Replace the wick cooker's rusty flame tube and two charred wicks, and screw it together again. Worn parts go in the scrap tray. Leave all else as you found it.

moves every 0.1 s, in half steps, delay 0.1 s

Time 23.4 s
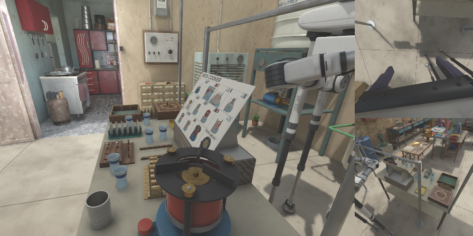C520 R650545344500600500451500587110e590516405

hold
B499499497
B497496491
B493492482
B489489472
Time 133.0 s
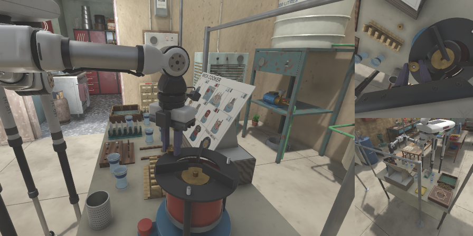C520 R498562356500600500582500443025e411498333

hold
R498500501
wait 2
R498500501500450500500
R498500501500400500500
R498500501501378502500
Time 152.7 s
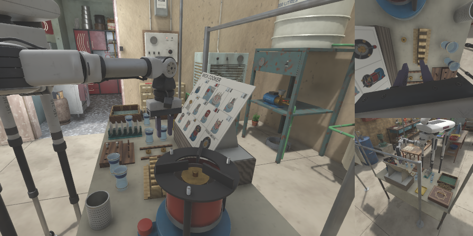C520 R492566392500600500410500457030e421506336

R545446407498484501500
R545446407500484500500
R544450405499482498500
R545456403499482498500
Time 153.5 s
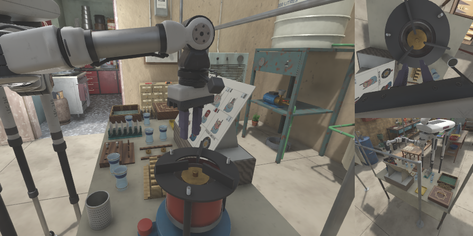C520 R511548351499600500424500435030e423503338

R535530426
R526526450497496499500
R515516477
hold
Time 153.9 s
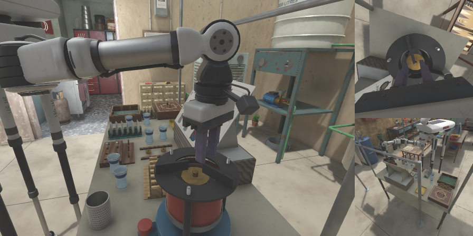C520 R518553334500600501428500431030e429506341

hold
hold
hold
hold
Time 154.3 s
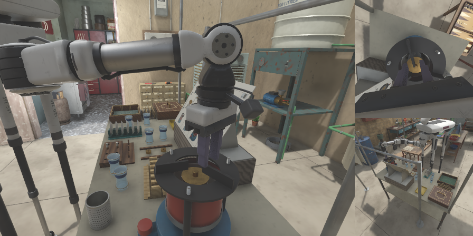C520 R519554334500600500428500431030e429507342

hold
R502500499
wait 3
R503510501
R503524503
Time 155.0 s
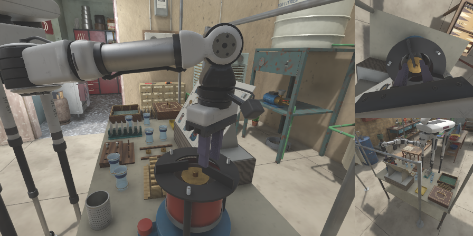C520 R519554334500600500428500431030e430507342

R503540503501498502500
R501546502
R501532502
R500512500
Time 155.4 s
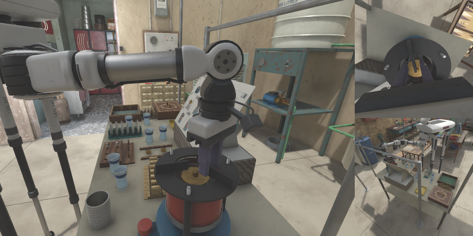C520 R520562334499600500428499430030e430511341

hold
R500500500500500500470
hold
hold
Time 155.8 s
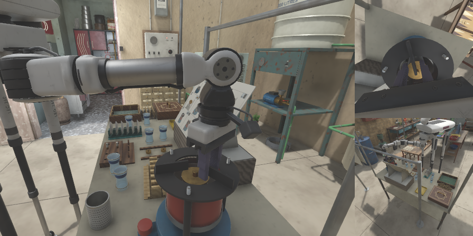C520 R520563334499600500428500430029e430511341

hold
hold
hold
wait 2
R501482502
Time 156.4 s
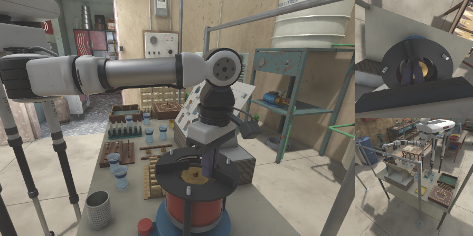C520 R520563334500600500428500430006e430511341

R503466501
R503454501
R501458502
R501474502501500497500
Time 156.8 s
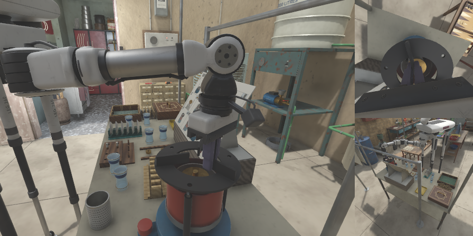C520 R520556334499600500428499430006e431509342

hold
R500494500
R500494500
R496494499
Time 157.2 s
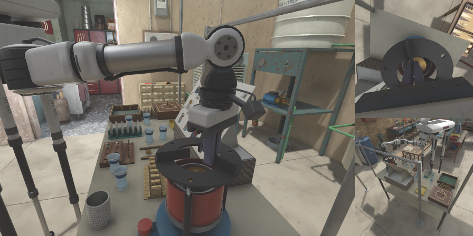C520 R520554334500600500428500430006e430507343

R476488494501500502500
R452480486
R426472474
R408472463
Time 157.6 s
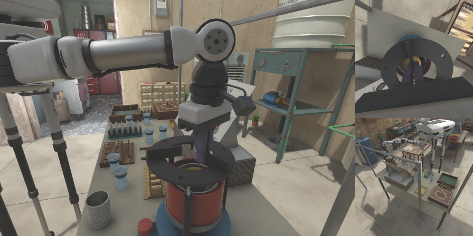C520 R513552332500600499428500430006e426506339

R403476457
R404486454503498501500
R409500448
R413516442
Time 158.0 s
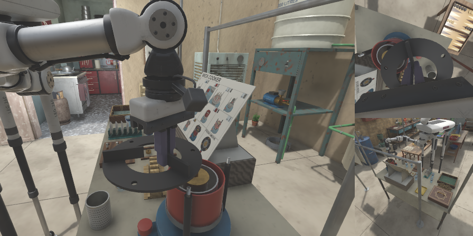C520 R493548323500600500429500430006e406503329

R420532440
R426544438501498502500
R437560438
R449572442
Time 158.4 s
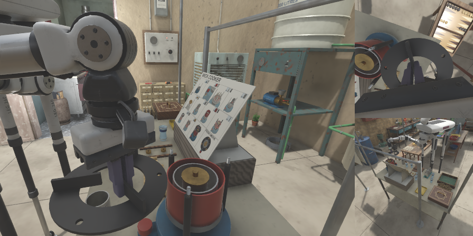C520 R476556310500600500430500429006e389507324

R461582450
R470590458
R479596467500498500500
R487600475
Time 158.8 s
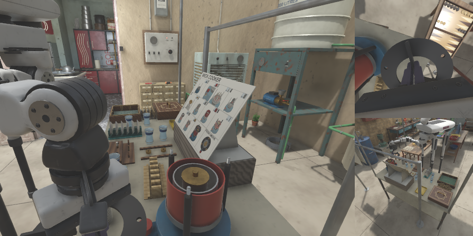C520 R469575300500600500430500429006e381516322

R494602483
R497602491
R499596496
R500586500
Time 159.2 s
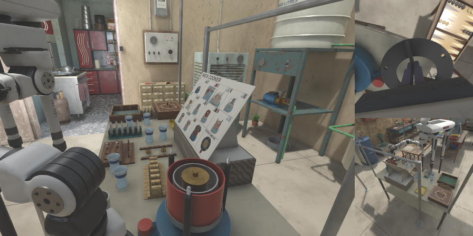C520 R467597297500600500430500428006e381527321

R501564502
R499546503
R497532503e503526503
R496526501500498500524e501520502
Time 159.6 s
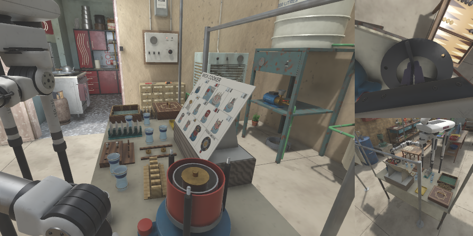C520 R467611297500600500430500428006e382535322

R498514501
hold
hold
hold
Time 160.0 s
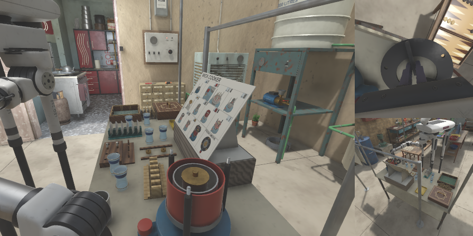C520 R467614297500600500431500428018e382537322

hold
hold
hold
R500480500
R501456502500502500500
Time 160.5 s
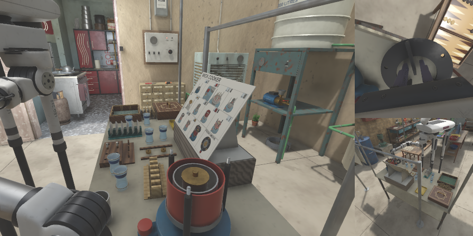C520 R467613298500600500431500428030e382537322

R501438504500506500500
R505430509500514500505
R512418521500534500500
R516410537500554500500
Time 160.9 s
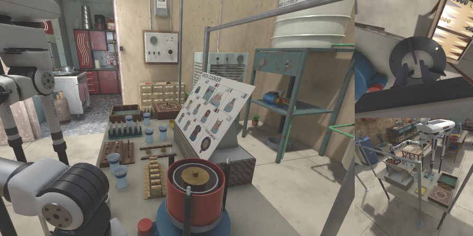C520 R468597300500600500422500437034e381529321

R522408549500568500500
R527412556501574502500
R532418559503576501500
R538422558500576500500e534464507
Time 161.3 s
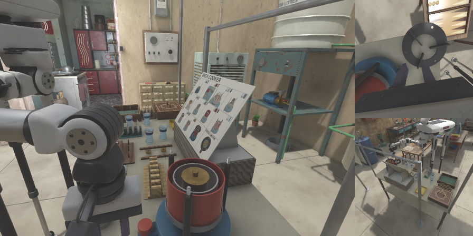C520 R473580309500600500403500478035e383521321

R545428558500576500500
R552436562500574500500
R561444563500576500500
R568452565500576500500
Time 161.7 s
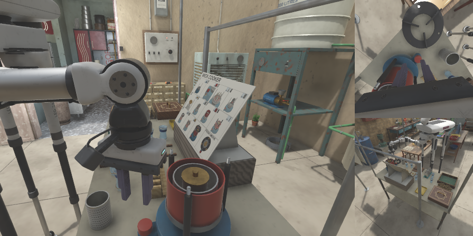C520 R483566322500600499405500532035e392513323

R576460564502576499500
R583468557500574500500
R584480550500566500500
R581490541499556498500
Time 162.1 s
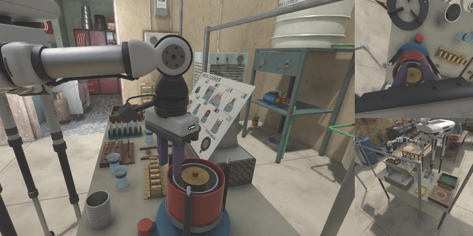C520 R502557336499600500440499580035e413507331

R566498529499536498500
R547500519499518498500
R525500510
R510500503500502500500
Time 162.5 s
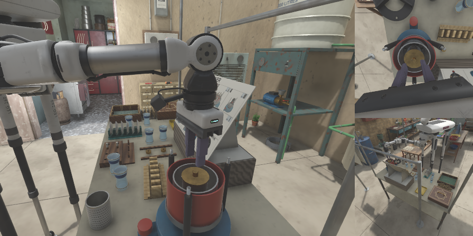C520 R513557340500600500456500590035e422506337

hold
hold
hold
R500514500
R502530499499500498500
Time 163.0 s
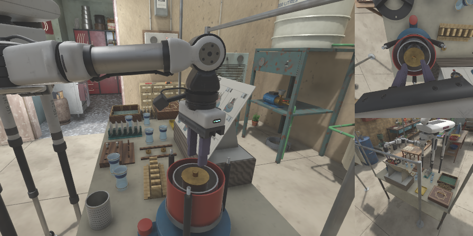C520 R513557340499600500456500590035e423506338

R501540497
R499538498
R499532498
R500526500
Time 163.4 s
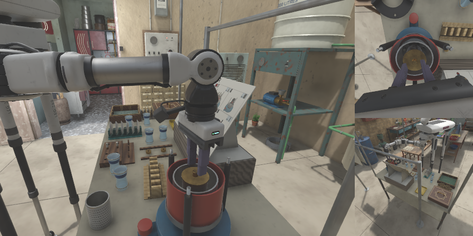C520 R513564340500600500456500590035e423510337

R500514500
hold
hold
R500500500500500500465
hold
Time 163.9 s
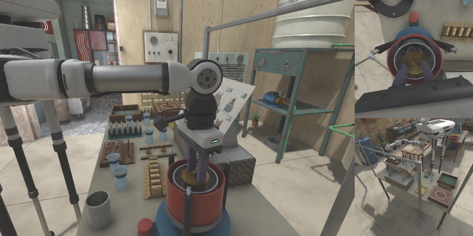C520 R513568340500600500456500590035e423512336

hold
hold
hold
hold
hold
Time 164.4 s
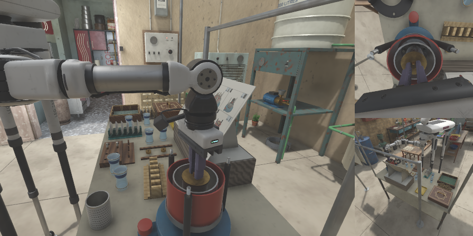C520 R513568340500600500456500590012e423512336

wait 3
R500488500
R498476501
R498468501
R498468501
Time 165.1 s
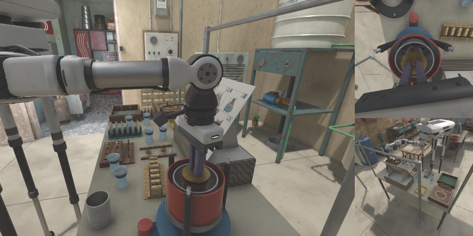C520 R513563340500600500456500590012e423510336

R501480502
hold
R500500500
hold
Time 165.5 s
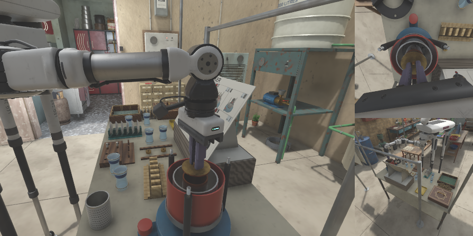C520 R513561340500600500456500590012e423508337

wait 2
R478484493500498500500
R452470486500494500500
R425462482500488500500
R409466489500484500500
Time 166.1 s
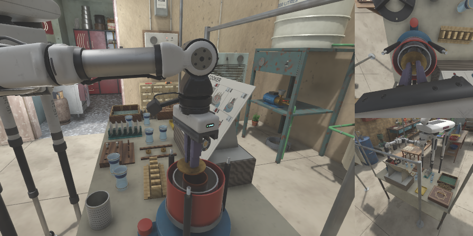C520 R507557338501600500453501588012e414505332

R400482505501480502500
R399500520501478502500
R402526529501478502500
R411548535501478502500e420528474
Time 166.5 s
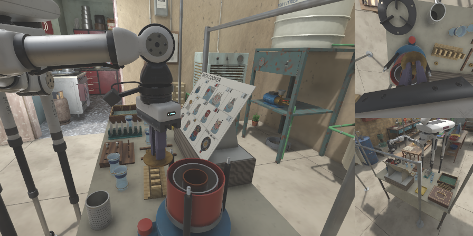C520 R488554339501600499443501582012e399503327

R427572539503478501500
R447588543503480501500
R469600537501480502500
R489606528501478502500
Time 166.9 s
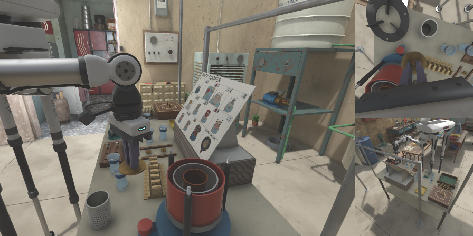C520 R473568348500600500431501572012e385511323

R501612519500478500500
R507614512500480500500
R509608507500484500500
R510598503500488500500
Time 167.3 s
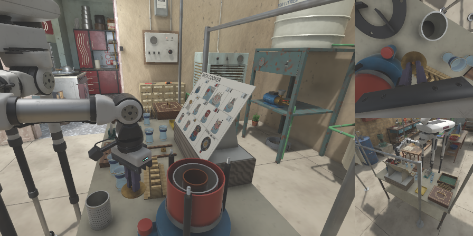C520 R472592352500600500420500560012e387522322

R504574501
R500552500499498498500e503534503
R500536500
R498528501500500500523
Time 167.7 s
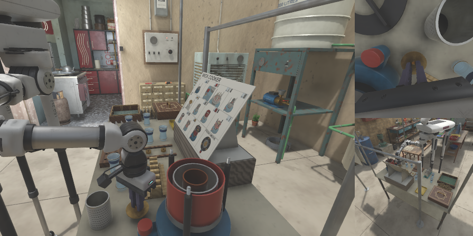C520 R473608353500600500417500556012e390531323

R500516500
hold
hold
hold
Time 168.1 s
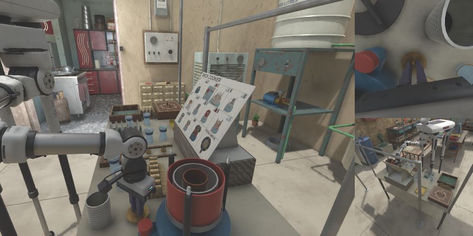C520 R473612353500600500417500556017e390533323

hold
hold
hold
hold
R500474500
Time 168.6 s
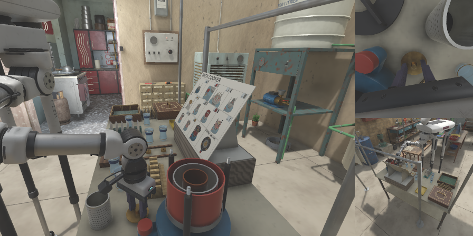C520 R473612353500600500417500556035e390533323

R501446502500502500537
R502420506500508500500
R501404508500514500500
R503392509500520500500
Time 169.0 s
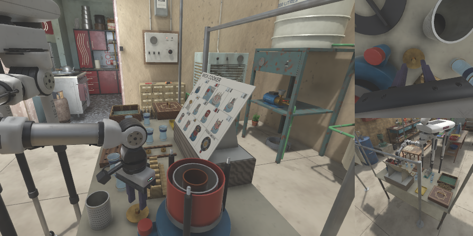C520 R473600353500600500419500559035e389525322

R508390510500524500500
R515388507500526500500e510448505
R524390502500526500500e520454508
R536394493501526502500e530450512
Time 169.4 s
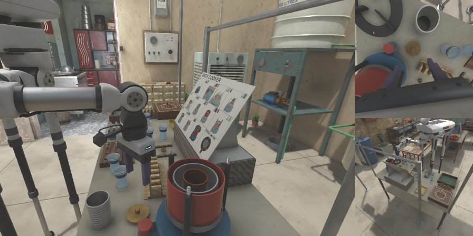C520 R475579355500600499429501570072e390516323

R550402484501526502500
R564414477500526500500
R574428469500526500500
R583448459500526500500
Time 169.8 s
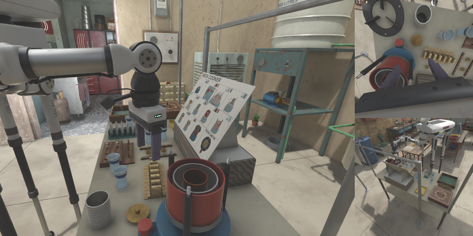C520 R485558352500600500444500583072e398506326

R591466452499526498500
R589494453499524498500
R582518462500522500500
R562544477498518501500
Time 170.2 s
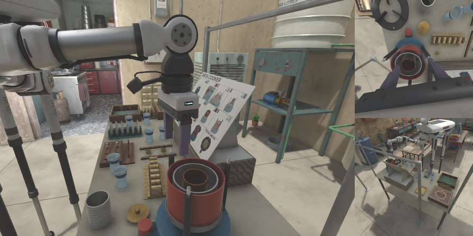C520 R505550341500600501462499593072e418504335

R542562491497514499500
R523564500497510499500
R510554505499506498500
R503530503
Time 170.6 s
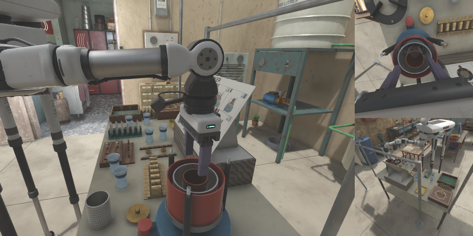C520 R513562340499600500472500596072e423509337

R500512500
hold
hold
hold
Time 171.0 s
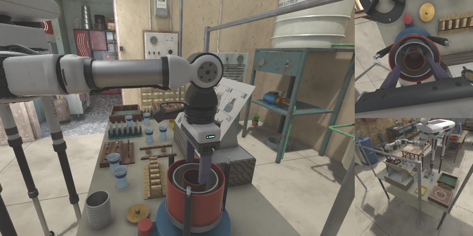C520 R513565340500600500472500596072e423510336

R498510501
R498522501
R500540500
R500550500500500500517
R500538500
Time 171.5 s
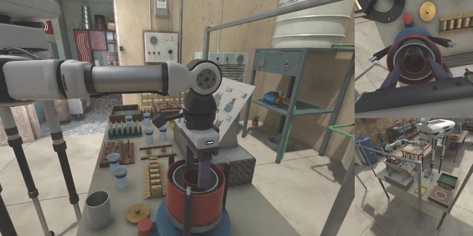C520 R513571340500600500472500596072e423514336

R500516500
hold
R500502500
R500504500
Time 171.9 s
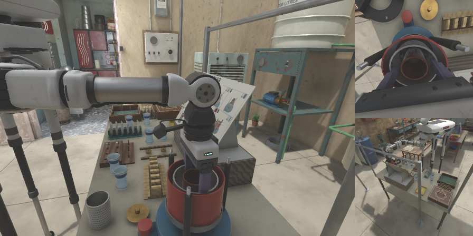C520 R513574340500600500472500596084e423515336

R500502500500500500500
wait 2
R500476500
R501446502
R503416503
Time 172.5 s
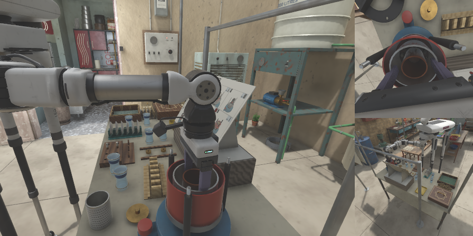C520 R513569340500600500472500596084e423512336

R503404503
R503410501
R498428501
R498460501
